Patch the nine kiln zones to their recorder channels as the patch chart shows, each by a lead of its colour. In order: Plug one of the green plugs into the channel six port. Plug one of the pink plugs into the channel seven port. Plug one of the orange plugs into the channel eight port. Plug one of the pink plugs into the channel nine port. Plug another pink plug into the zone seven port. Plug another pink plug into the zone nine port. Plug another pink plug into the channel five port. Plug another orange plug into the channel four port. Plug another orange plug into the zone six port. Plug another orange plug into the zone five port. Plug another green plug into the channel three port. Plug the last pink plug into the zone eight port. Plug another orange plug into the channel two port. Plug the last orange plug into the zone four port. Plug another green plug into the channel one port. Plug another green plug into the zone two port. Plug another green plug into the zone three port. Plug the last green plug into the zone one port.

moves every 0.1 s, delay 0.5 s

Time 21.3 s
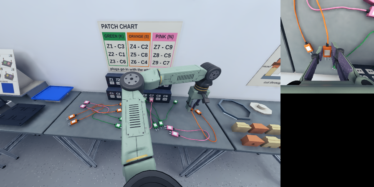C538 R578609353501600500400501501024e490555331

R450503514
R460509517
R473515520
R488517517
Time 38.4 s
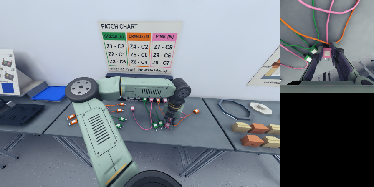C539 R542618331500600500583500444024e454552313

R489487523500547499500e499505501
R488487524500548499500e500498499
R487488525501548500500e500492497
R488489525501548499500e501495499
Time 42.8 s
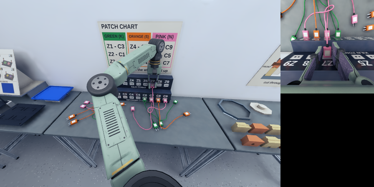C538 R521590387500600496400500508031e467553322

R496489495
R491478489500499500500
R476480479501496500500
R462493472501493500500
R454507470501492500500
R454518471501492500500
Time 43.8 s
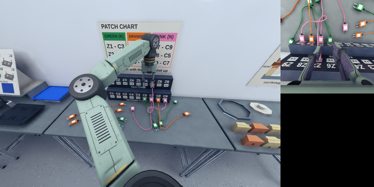C538 R507585376500600498400500500036e452551311

R482529488500497500500
R491521494
R496511497
R499504499
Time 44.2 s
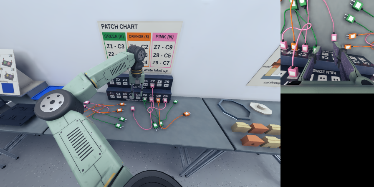C538 R494597367500600500400500490036e439556301

hold
hold
R500509500
R500518500
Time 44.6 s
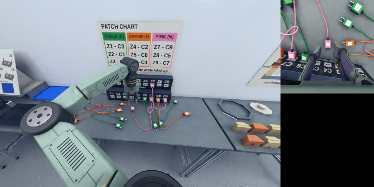C538 R487608362500600500401500486036e432563293

R500524499
R499523499
R500521500
R499519500
R500515500
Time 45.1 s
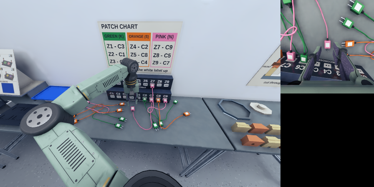C538 R487610362500600500401500486036e431565293

R500511500
R500505500
R500502500
hold
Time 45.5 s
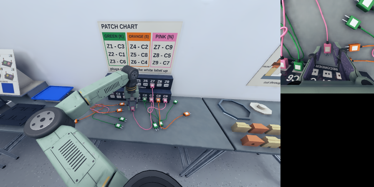C538 R487618362500600500401500486036e430569293

R500500500500500500464
hold
hold
hold
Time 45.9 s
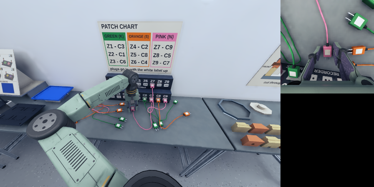C538 R487623362500600500401500486036e430571293

hold
hold
hold
hold
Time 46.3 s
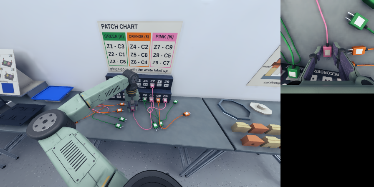C538 R487623362500600500401500486025e430571293

hold
hold
R500487500
R501472500
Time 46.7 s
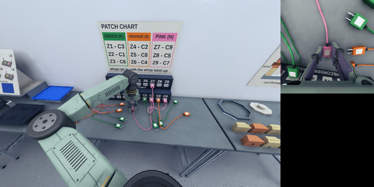C538 R487623362500600500401500486024e430571293

R504457501500501501500
R509450502500503500500
R519449503500505500500
R528453505500505500500
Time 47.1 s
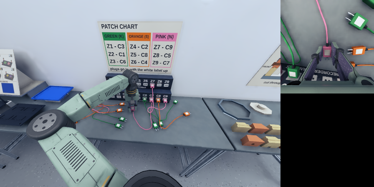C538 R487623362500600500401500486024e430571293

R537459506500506500500
R543465507500506500500e530476524
R549474509500506500500
R554482509500506500500
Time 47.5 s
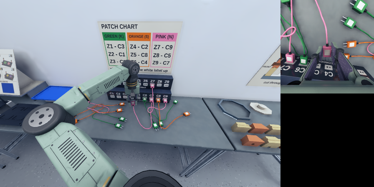C538 R489607363500600500401500488024e432563294

R556491510500506500500
R557495510500505500500
R556499510501504500500
R554502512501503499500
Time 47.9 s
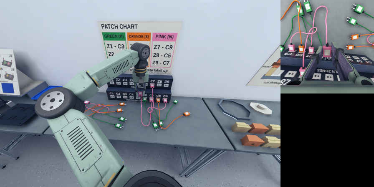C538 R503590365500600500400500496024e442553302

R544508516501502499500
R532514519
R517516518
R506515514
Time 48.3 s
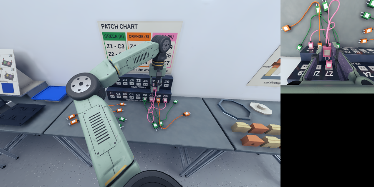C538 R526584369499600499400499505024e459548315

R500509508
hold
hold
hold
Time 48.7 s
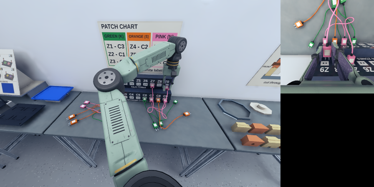C538 R545588376499600500400499508024e476550325

R499500502
R499500504
R500500506
R501500507
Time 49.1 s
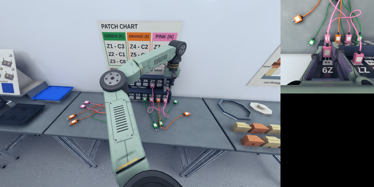C538 R546591379500600500400500508024e477551325

R501500508
R501500509
R501500510
R500499511
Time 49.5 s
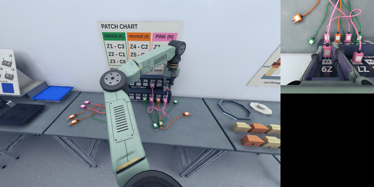C538 R546591380500600500400500508024e477551325

R500499511
R501500511
hold
R500500506
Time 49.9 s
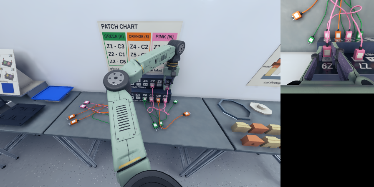C538 R546591383500600499400500508024e479552327

hold
hold
R500500502
R499500498
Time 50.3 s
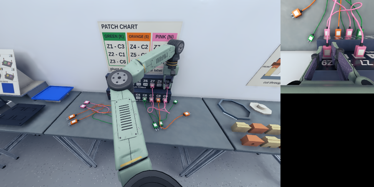C538 R546591386500600498400500508024e482552328

hold
R499499498
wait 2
R499499499499500500512
R500499500
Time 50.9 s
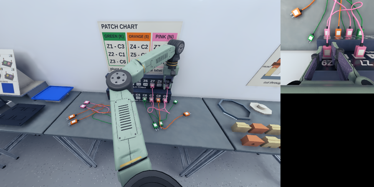C539 R546591386500600500400500508024e481552327

hold
hold
hold
hold
hold
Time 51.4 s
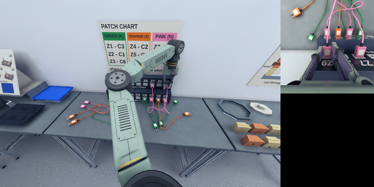C539 R546591386500600500400500508025e481552327

hold
R494488497
R486477494500499500500
R468478493500496500500
R452490495500493500500
R441498497500488500500
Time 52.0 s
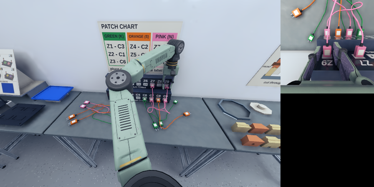C538 R546591386500600499400500508036e481552327

R440500498500484500500
R440501497500481500500
R439502498499480500500e465497475
R441505498499480500500e469498476
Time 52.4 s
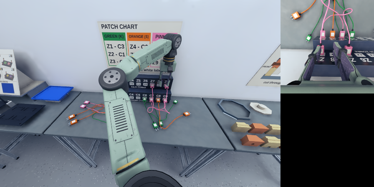C538 R537584383500600500400500504036e477549325

R440507498499479501500
R442510498500480501500
R441511498500480500500
R442512497500480500500
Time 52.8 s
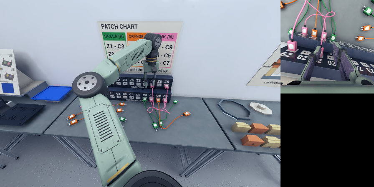C538 R509584382501600500403501477036e456548313

R441512498500480501500
R442512498500480501500
R441512498500479500500
R441512498500480500500
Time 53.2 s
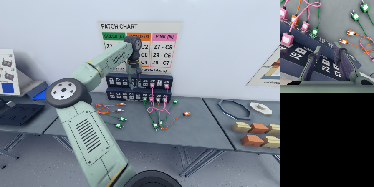C538 R485588381501600500413501450036e444550303

R441512498500480501500
R441513498500480501500
R443512498500480500500
R441512498500480500500
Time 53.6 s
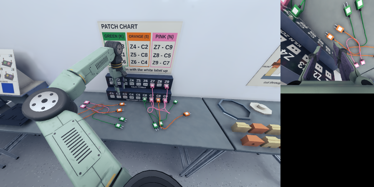C538 R460593380500600500432500427036e436553295

R440512498500481501500
R443512499500484501500
R446513500500488501500
R455516505501492501500
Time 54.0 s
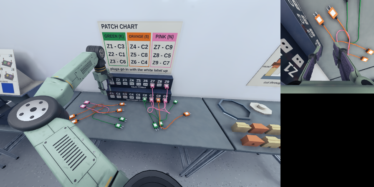C538 R439597379500600500452500412036e433555291

R466518509
R478516508500499501500
R485512504
R492507501
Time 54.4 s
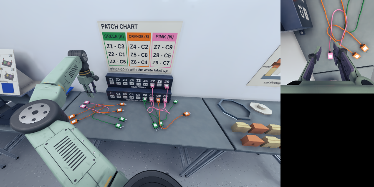C538 R412603378501600500478500402036e432559292

hold
hold
hold
hold
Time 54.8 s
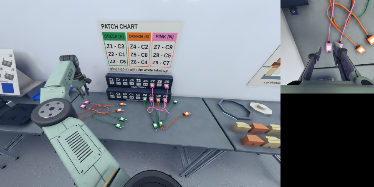C539 R400610380501600500482500402036e435563298

R513504496
R524509492
R524520492
R515528495
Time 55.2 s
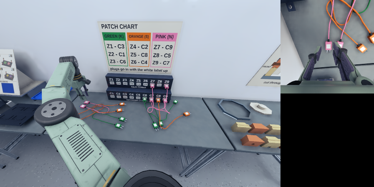C538 R400610380500600500482500402036e435564298

R507528498
R502518499
R500509500
R499504500
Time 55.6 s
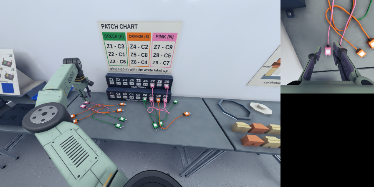C538 R406613378499600500481500402036e432564293

R496501501
R492500501
R489500502
R489500502
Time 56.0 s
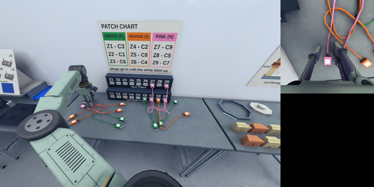C538 R409622377500600500482500402036e429568289

R489500502
R490499502
R494500502
hold
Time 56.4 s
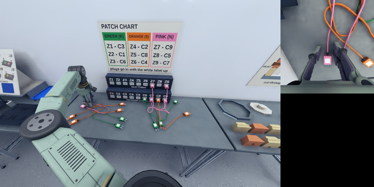C538 R406623378500600500481500402036e429569290

R500500500
hold
R500499500501500500500
R500500500
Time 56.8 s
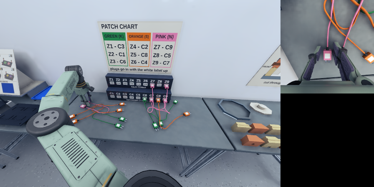C538 R402623378500600500481500402036e430569293

R500500500500500500464
hold
hold
hold
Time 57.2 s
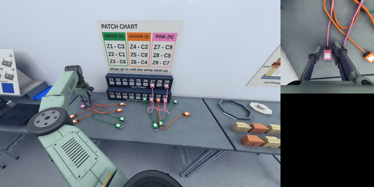C538 R402623378500600500481500402036e430569293

hold
hold
hold
hold
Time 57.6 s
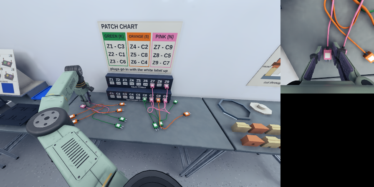C538 R402623378500600500481500402026e430569293

hold
hold
R501488500500503500500
R505478501500508500500
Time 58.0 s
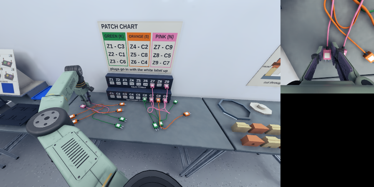C538 R402623378500600500481500402024e430569293

R520476505500518500500
R537485507500527500500
R547492504500534500500
R547495496500537500500
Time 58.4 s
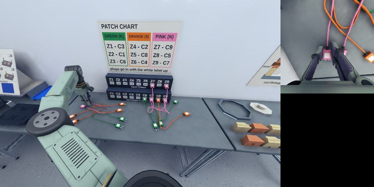C538 R402623378500600500481500402024e430569293

R546497488500538500500
R546498483499538499500
R546499482499538499500
R545499484499537499500
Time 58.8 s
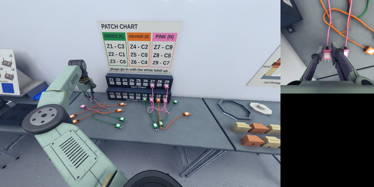C539 R415614380499600501448500415024e431565292

R548500488499537499500
R549500491499534499500
R549500493499525500500
R549500493499516500500
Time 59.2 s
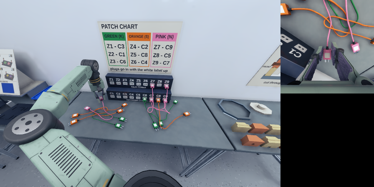C538 R434613375499600501411500454024e427564285

R549500493500507499500
R547500493500502499500
R548500493
R548499493
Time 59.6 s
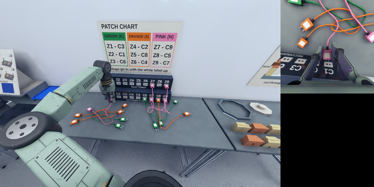C538 R451613371499600501400499497024e427564284

R547494491
R543490490
R533495497
R524504506
